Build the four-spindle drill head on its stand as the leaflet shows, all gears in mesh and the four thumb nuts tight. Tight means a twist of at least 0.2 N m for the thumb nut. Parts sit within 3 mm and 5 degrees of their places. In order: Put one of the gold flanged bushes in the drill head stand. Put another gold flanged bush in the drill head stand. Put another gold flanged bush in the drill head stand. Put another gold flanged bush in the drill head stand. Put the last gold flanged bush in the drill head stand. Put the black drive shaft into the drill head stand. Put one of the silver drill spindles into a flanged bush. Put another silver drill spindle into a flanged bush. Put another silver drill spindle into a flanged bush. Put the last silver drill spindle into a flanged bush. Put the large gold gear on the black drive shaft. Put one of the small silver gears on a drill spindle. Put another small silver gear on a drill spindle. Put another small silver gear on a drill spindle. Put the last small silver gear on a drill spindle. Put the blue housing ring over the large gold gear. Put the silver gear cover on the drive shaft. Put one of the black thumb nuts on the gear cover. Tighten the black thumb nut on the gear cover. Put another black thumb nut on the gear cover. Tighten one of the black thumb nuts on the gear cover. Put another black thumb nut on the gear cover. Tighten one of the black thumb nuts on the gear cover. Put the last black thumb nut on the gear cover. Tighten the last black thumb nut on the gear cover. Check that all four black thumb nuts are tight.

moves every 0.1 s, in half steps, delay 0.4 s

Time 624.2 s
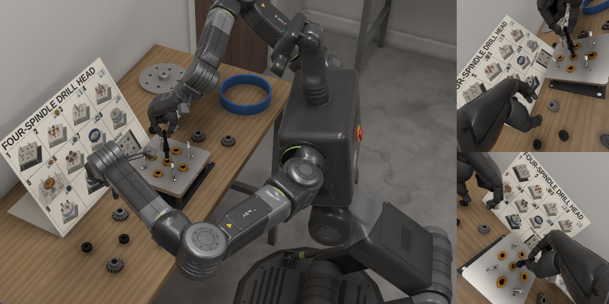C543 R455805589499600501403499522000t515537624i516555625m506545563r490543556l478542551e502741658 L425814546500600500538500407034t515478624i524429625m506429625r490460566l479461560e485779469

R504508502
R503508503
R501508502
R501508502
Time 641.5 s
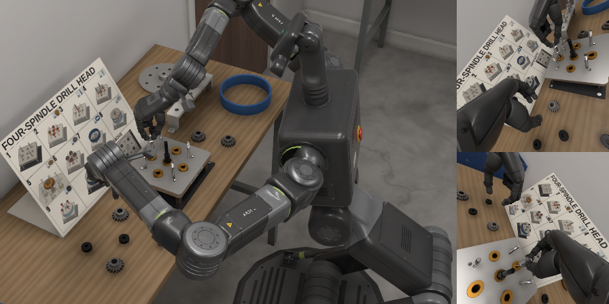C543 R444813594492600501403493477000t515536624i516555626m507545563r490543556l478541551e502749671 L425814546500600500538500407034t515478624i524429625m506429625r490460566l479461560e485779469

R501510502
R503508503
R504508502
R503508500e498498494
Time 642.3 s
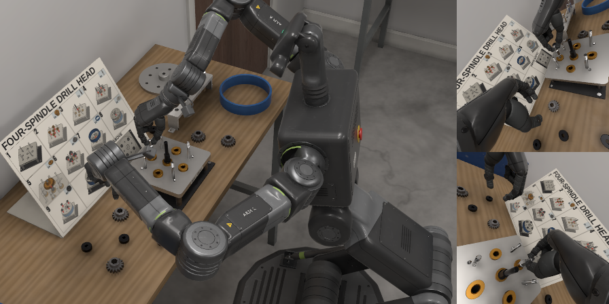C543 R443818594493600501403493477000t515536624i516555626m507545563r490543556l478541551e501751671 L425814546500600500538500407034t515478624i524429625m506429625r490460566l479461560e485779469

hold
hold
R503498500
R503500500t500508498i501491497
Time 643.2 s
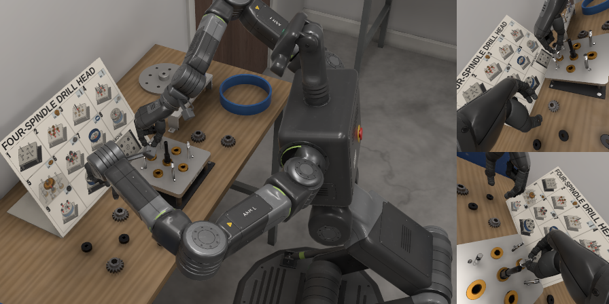C543 R443820594492600501403493477000t515536624i516555626m507545563r490543556l478541551e500751671 L425814546500600500537500407034t515478624i524429625m506429625r490460566l479461560e485779469

Rt500495500i499507500m500500502r500499501l500499501
Rm500501504r500497503l501498503
Rm500499506r500498506l500498505
Rt500499500m500497506
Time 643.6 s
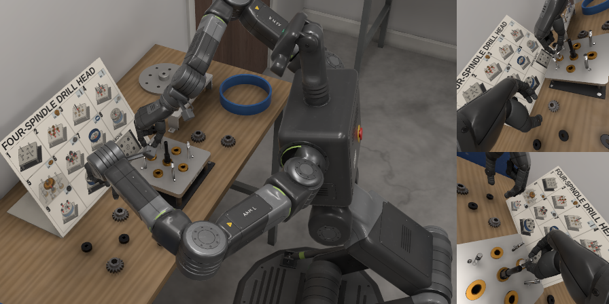C543 R443820594492600501403493477002t515534624i516557626m507545563r490543556l478541551e500752671 L425814546500600500538500407034t515478624i524429625m506429625r490460566l479461560e485779469

Rt500501500m499498505r500500503l500500502
Rm499500505r500500502l501500502
Rm500500502r500500502
Rm500500502r500500502l500500502
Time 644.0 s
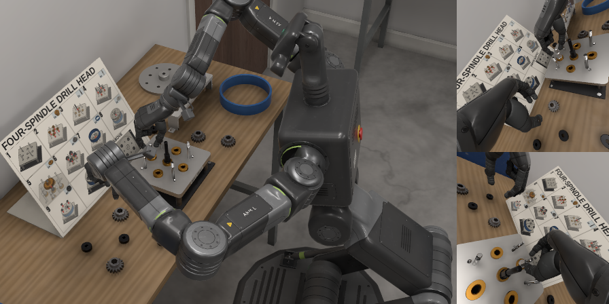C543 R443820594492600501403493477010t515529624i515564626m507545567r490540559l479540554e500752671 L425814546500600500538500407034t515478624i524429625m506429625r490460566l479461560e485779469

Rr500500502l500500502
R503496500r500500502
R503486500m500501501l500500502
R503474500500500497500
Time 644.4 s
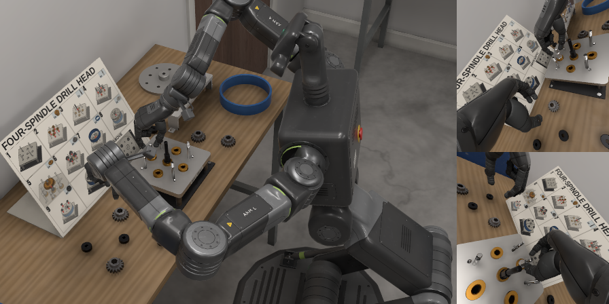C543 R443820594492600501403493477009t515530624i515564626m506543573r490540563l479539557e500752671 L425814546500600500538500407034t515478624i524429625m506429625r490460566l479461560e485779469

R501458502498502494500
R501444507499502493500t500499500
R507440526499500493500
R516448547499500493500
R523472567
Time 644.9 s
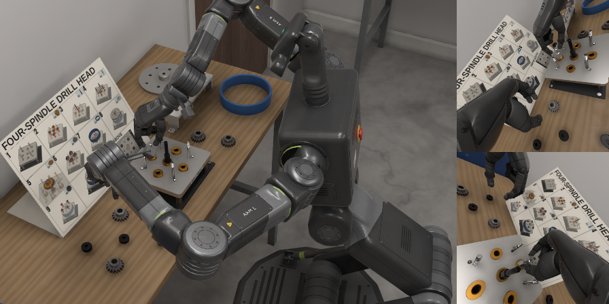C543 R443818594493600501403494477009t515530624i515564626m506544574r490540566l479539560e501751671 L425814546500600500538500407034t515478624i524429625m506429625r490460566l479461560e485779469

R527492577t500499500i500501500
R528504581500500497500e545512564
R527504580e548512562
R527504580500502500500e551516562
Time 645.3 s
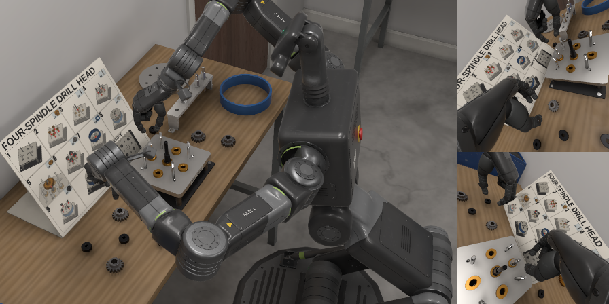C543 R445807598498600500403498478010t515529624i515564626m506544574r490540566l478539560e505748675 L425814546500600500538500407034t515478624i524429625m506429625r490460566l479461560e485779469

R528502581t500499500e554522562
R527506583e554528559
R526510586i499501500e557532557
R525512584e559532552
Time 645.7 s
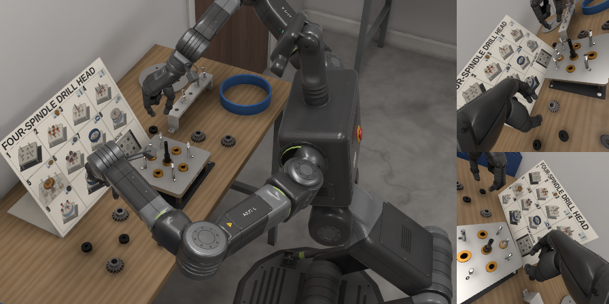C543 R450807615500600500403500478011t515528624i515565626m506544574r490540566l478539560e515750688 L425814546500600500538500407034t515478624i524429625m506429625r490460566l479461560e485779469

R526512586t500499500i500502500e562536550
R527508583e562536544
R525508581
R523520575
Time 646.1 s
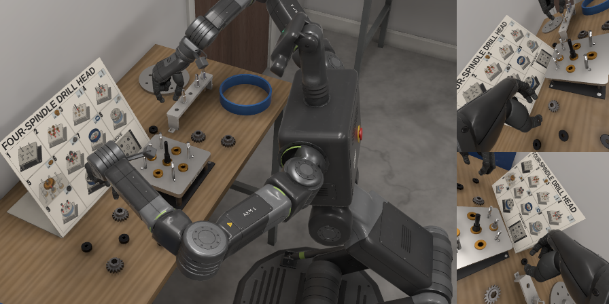C543 R455808632499600500402499479012t515528624i515565626m506544574r490540566l478539560e526755701 L425814546500600500538500407034t515478624i524429625m506429625r490460566l479461560e485779469

R521534564
R513548539
R506552516500502500500
R501544502
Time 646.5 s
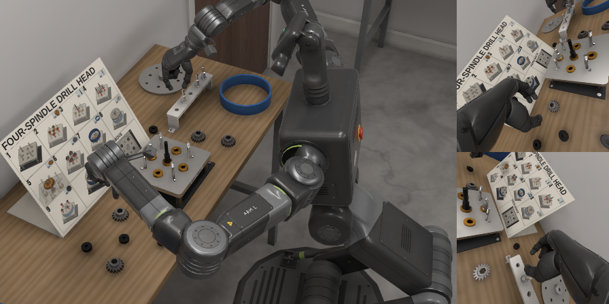C543 R460811649499600500402499479014t515527624i515567626m506544574r490540566l478539560e540763711 L425814546500600500538500407034t515478624i524429625m506429625r490460566l479461560e485778469

R500528500
R502512499
R503502500
hold
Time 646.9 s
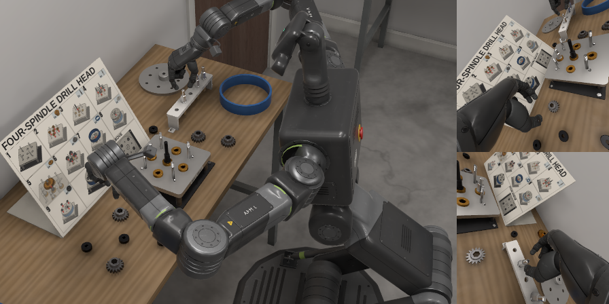C543 R463820658500600500402499479014t515527624i515567626m506544574r490540566l478539560e546771715 L425814547500600500538500407034t515478624i524429625m506429625r490460566l479461560e485779469

hold
hold
hold
R502498499
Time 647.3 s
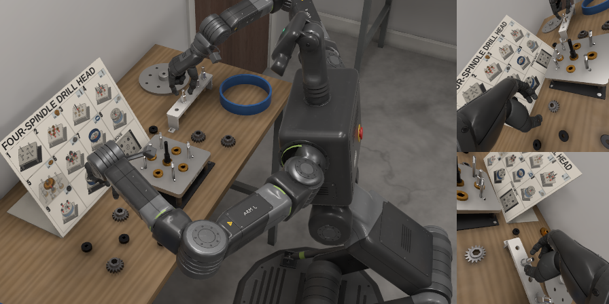C543 R463824658500600500402499479014t515527624i515567626m506544574r490540566l478539560e546772716 L425814547500600500537500407034t515478624i524429625m506429625r490460566l479461560e485778469

R500498497
hold
R500498500
hold
hold
R503498500
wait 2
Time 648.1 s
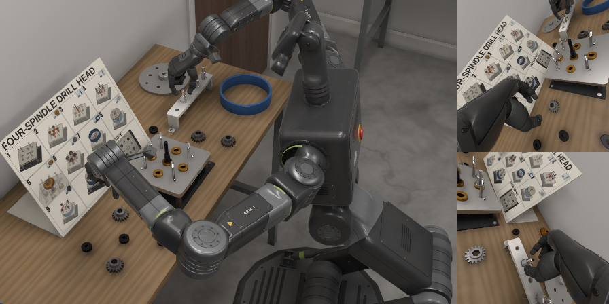C543 R462824658500600500402500479014t515527624i515567626m506544574r490540566l478539560e546772716 L425814546500600500538500407034t515478624i524429625m506429625r490460566l479461560e485778469

hold
hold
R503500503
R501500504
R501500504
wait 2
Rt500504500i500496500
Rt500506500i500493500
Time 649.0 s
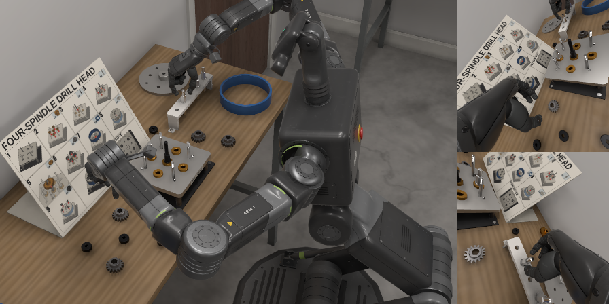C543 R462824659500600500402499480014t515527624i515567626m506544574r490540566l478539560e546773716 L425814546500600500538500407034t515478624i524429625m506429625r490460566l479461560e485778469

hold
Rt500505500i500493500
Rt500505500i501493500
Rt500505500i501493500
Rt500505500
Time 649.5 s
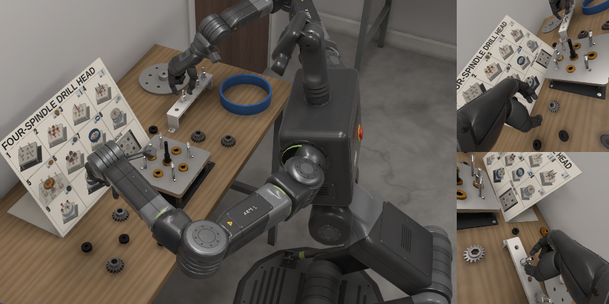C543 R462825659500600500402500479009t515530624i515564626m506544574r490540566l478539560e546773716 L425814546500600500538500407034t515478624i524429625m506429625r490460566l479461560e485778469

Rt501503499i501493498l500500499
Rt501507497i502489496m500500498r500500498l501500498
Rt501512495i502486494m500500497r500500497l501500497
Ri502488495m500500497
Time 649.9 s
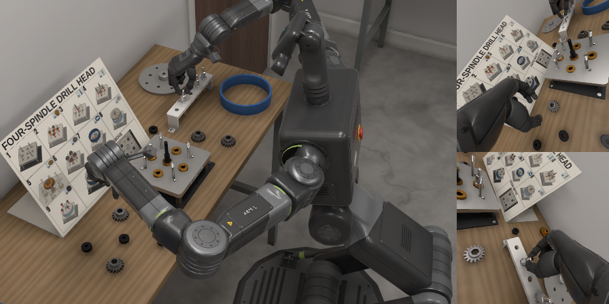C543 R462824659500600500402499479001t515535625i516557627m506544574r490540566l478539560e546773716 L425814546500600500538500407034t515478624i524429625m506429625r490460566l479461560e485778469

Rm500500497r500500497l501500497
Rm500500497r500500497
Rt502511497m500500497l500500498
Rm500500497r500500497l500500498
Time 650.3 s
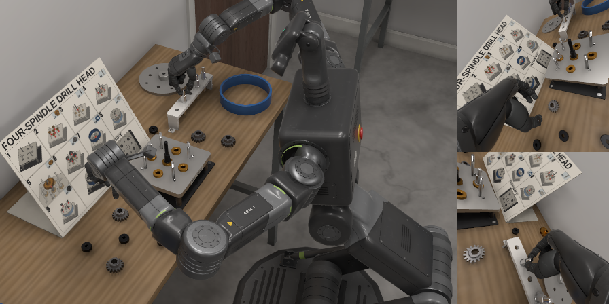C543 R462825659500600500402500479000t515534624i516554626m506544573r490540564l479539558e546773716 L425814546500600500538500407034t515478624i524429625m506429625r490460566l479461560e485779469

R501496502
R500486500t502512496m500500497r500501497l500501498
R502472499e500484494
R502454499m500500497l500501498
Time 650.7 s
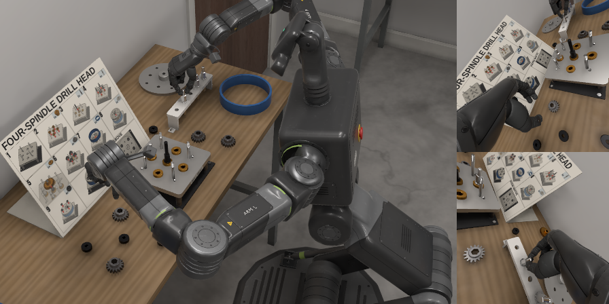C543 R462825659500600500402500479000t514535624i516555626m506544569r491540561l479539555e546773716 L425814547500600500537500407034t515478624i524429625m506429625r490460566l479461560e485778469

R500438500m500500497r499501499
R500418500
R503412497
R503410485500498500500m500501499r500501499l500501499
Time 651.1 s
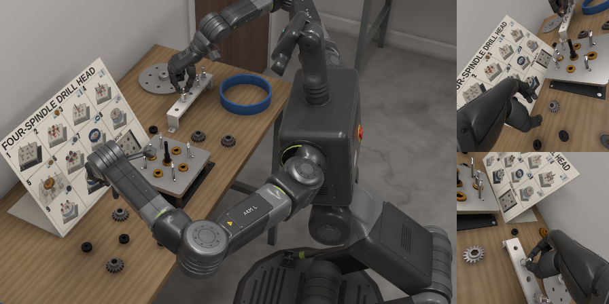C543 R462822659499600500402499479000t514535624i516555626m506544566r491541558l479540553e546771715 L425814547500600500538500407034t515478624i524429625m506429625r490460566l479461560e485779469

R501418470502496499500e483454480
R497432447502492499500
R495448427500490500500
R495462417500488500500
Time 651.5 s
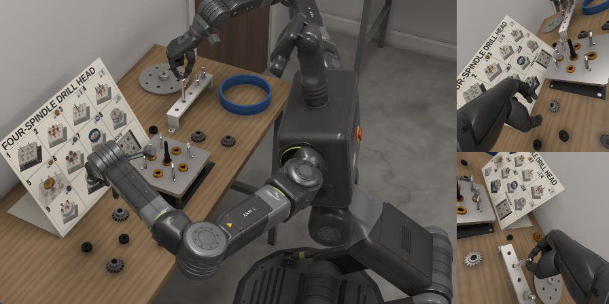C543 R462807659499600500402499480000t514535624i516555626m506544563r490541557l479541552e547767714 L425814547500600500538500407034t515478624i524429625m506429625r490460566l479461560e485780469

R493464416500488500500e456458461
R492468412500486500500e455458457
R492472412498488501500e454462453
R489482411498490501500e450468451
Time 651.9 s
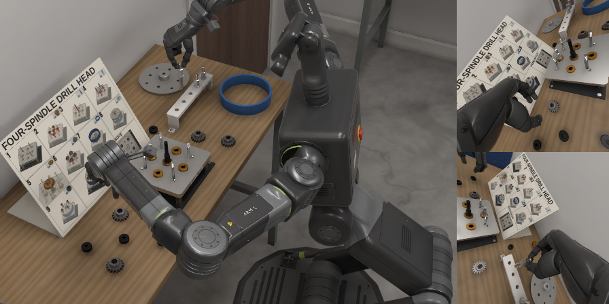C543 R461793649500600500403500475000t514535624i516555626m507545562r490542556l478542551e541758709 L425814546500600500538500407034t515478624i524429625m506429625r490460566l479461560e485779469

R487490408498490501500e449470447
R485498410500490500500e448474442
R487502411500490500500t503512496r500501500e449480441
R485502410498490501500e451482440
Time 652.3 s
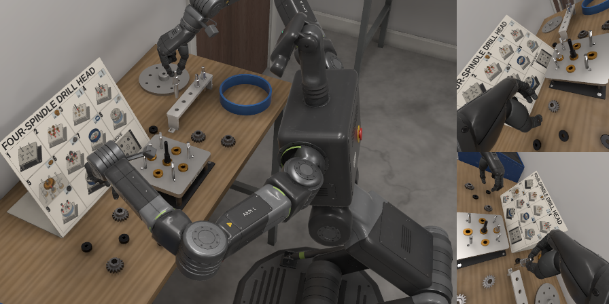C543 R459787631500600500406500466000t514535624i516555626m507545562r490542556l478542551e532749700 L425814546500600500538500407034t515478624i524429625m506429625r490460566l479461560e485779469

R484502411498490501500e451484437
R484500411498490501500e452488433
R485500412498492501500e455492430
R487504411500492500500e457496429
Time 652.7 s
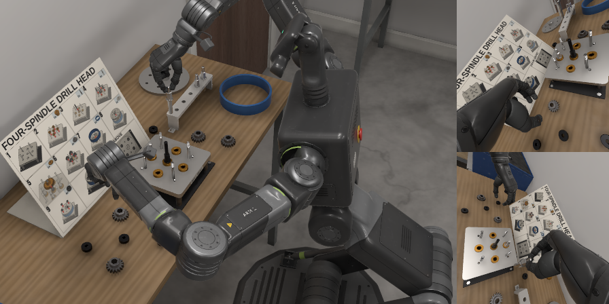C543 R456786611500600501409500459000t515535624i516555626m507545562r490542556l478542551e521743688 L425814546500600500538500407034t515478624i524429625m506429625r490460566l479461560e485779469

R488512413498490501500e460500429
R492536433498492501500e466510448
R493560458e471518467
R497568484e478520487
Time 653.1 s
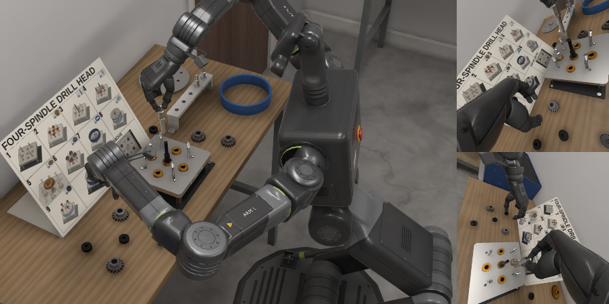C543 R452787592500600500412500453000t515535624i516555626m507545562r490543556l478542551e511741674 L425814546500600500538500407034t515478624i524429625m506429625r490460566l479461560e485779469

R502564499e485518497
R503546503e489514499
R504530502e492510499
R503512500e496506498
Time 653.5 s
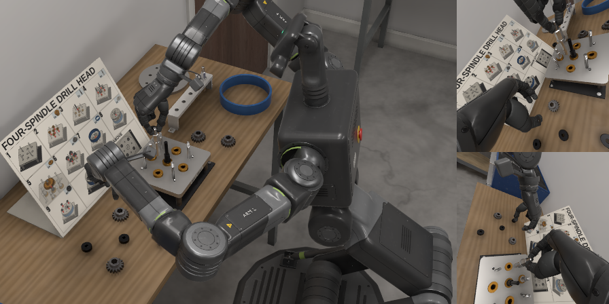C543 R449795577500600500414500449000t515535624i516555626m507545562r490543556l478542551e504742663 L425814546500600500538500407034t515478624i524429625m506429625r490460566l479461560e485779469

Re499502498
R503498503
hold
hold
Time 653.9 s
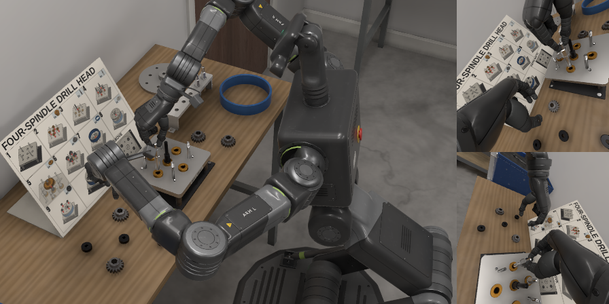C543 R449805577500600500414500449000t515535624i516555626m507545562r490543556l478542551e501745662 L425814546500600500537500407034t515478624i524429625m506429625r490460566l479461560e485779469

hold
hold
hold
hold
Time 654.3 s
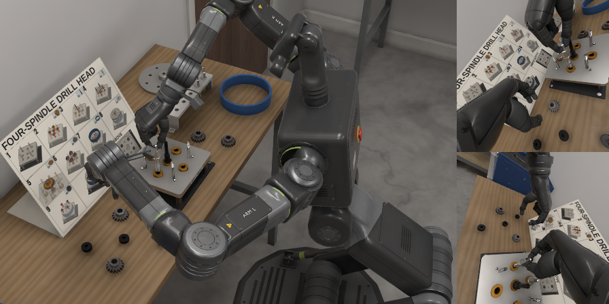C543 R449806577500600500414500449000t515535624i516555626m507545562r490543556l478542551e501745662 L425814546500600500538500407034t515478624i524429625m506429625r490460566l479461560e485779469

hold
R501498502
R500498503
R500498503498498501500
R501498504
R503500503
R503502503
R501504502
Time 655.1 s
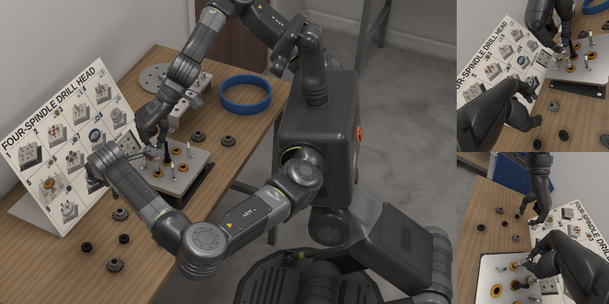C543 R449806577500600500414500449000t515535624i516555626m507545562r490543556l478542551e501745662 L425814546500600500538500407034t515478624i524429625m506429625r490460566l479461560e485779469

R501506502
R503504500
R504504502
R504506502
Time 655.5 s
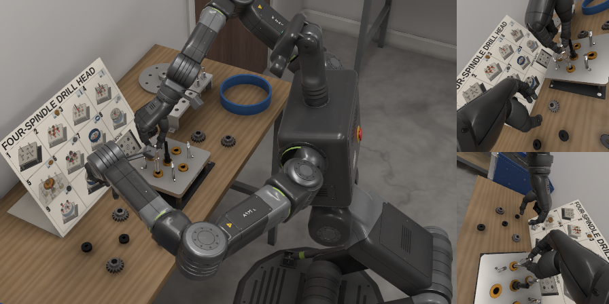C543 R449807578499600499415499448000t515535624i516555626m507545562r490543556l478542551e501746663 L425814546500600500537500407034t515478624i524429625m506429625r490460566l479461560e485779469

R503508503
R501510502
R503510500
R504508502
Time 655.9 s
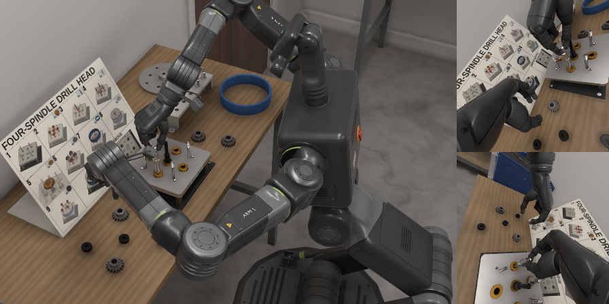C543 R449809577499600499415499448000t515535624i516555626m507545562r490543556l478542551e500746663 L425814546500600500538500407034t515478624i524429625m506429625r490460566l479461560e485779469

R504508502
R503508503
R503510503
R501510502
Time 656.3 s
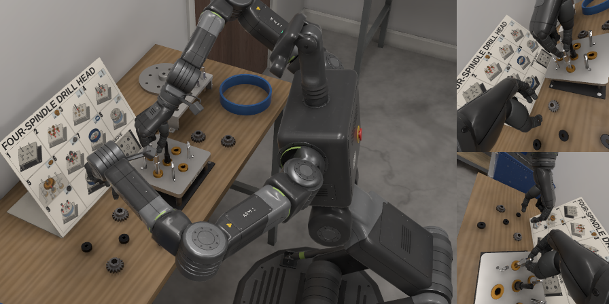C543 R449811577499600499415499448000t515535624i516555626m507545562r490543556l478542551e500747663 L425814546500600500538500407034t515478624i524429625m506429625r490460566l479461560e485779469

R501510502
R503508500
R503508500
R501508502
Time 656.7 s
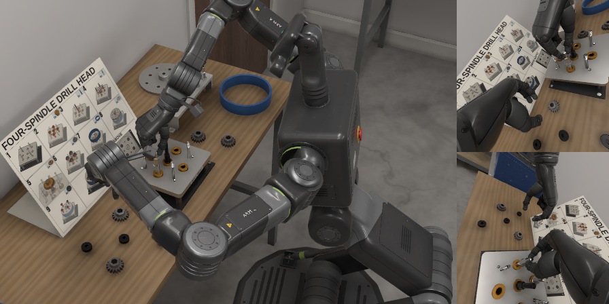C543 R449814578499600499415499448000t515535624i516555626m507545562r490543556l478542551e499748663 L425814546500600500538500407034t515478624i524429625m506429625r490460566l479461560e485779469

R503510503
R503510503e499498496
R504508502
R503506500
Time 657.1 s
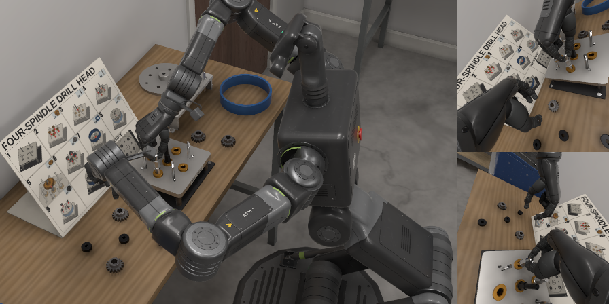C543 R449816577499600499415499448000t515535624i516555626m507545562r490543556l478542551e499749663 L425814546500600500538500407034t515478624i524429625m506429625r490460566l479461560e485779469

R503508503
R501504502
hold
R503498500
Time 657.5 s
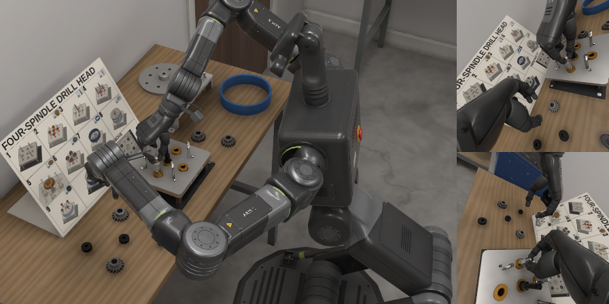C543 R449818578499600499415499448000t515535624i516555626m507545562r490543556l478542551e498749662 L425814546500600500538500407034t515478624i524429625m506429625r490460566l479461560e485779469

hold
hold
hold
R503498503
